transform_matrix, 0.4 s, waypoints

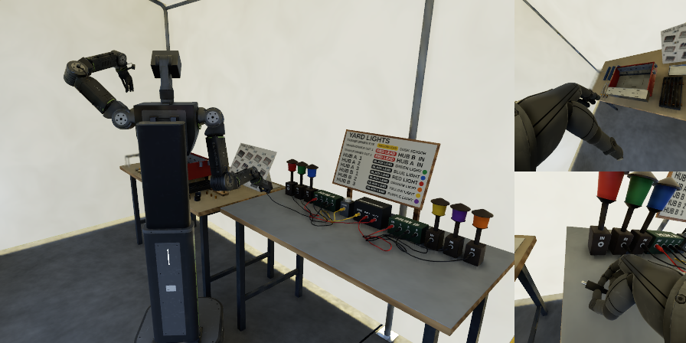R 374 -484 865, 48 1 -88, 5 -100 1, 3, tips 15 27 91, 15 47 92, 6 38 53, -8 36 47, -18 35 43. L 480 305 1461, 0 0 -100, -100 0 0, 81, tips 13 10 103, 18 -89 104, 3 -90 105, -11 -90 102, -24 -88 86. Base. Camera -1594 -352 1570, 96 -4 -28, -4 -100 0
right matrix: 0.874 0.053 0.483 0.374 0.053 -0.998 0.014 -0.484 0.483 0.013 -0.876 0.865; gripper: 0.003; thumb: 0.015 0.027 0.091; index: 0.015 0.047 0.092; middle: 0.006 0.038 0.053; ring: -0.008 0.036 0.047; little: -0.018 0.035 0.043
left matrix: 0.000 -1.000 -0.001 0.480 -1.000 0.000 -0.001 0.305 0.001 0.001 -1.000 1.461; gripper: 0.081; thumb: 0.013 0.010 0.103; index: 0.018 -0.089 0.104; middle: 0.003 -0.090 0.105; ring: -0.011 -0.090 0.102; little: -0.024 -0.088 0.086
base: 0.000 0.000 0.000

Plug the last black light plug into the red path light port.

right matrix: 0.828 -0.368 0.423 0.374 -0.314 -0.929 -0.194 -0.516 0.465 0.028 -0.885 0.865; gripper: 0.000; thumb: 0.016 0.035 0.087; index: 0.017 0.041 0.088; ring: -0.009 0.036 0.047
